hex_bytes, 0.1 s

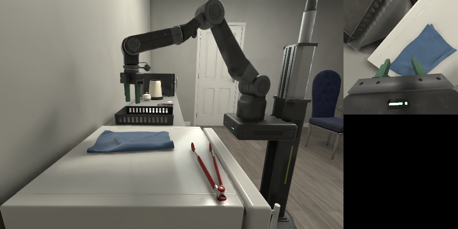R -176 124 759, 0 100 0, 78 0 -63, 59. Camera 1124, 0 24 97, 100 -1 0

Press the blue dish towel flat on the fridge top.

73A794875800800800C26
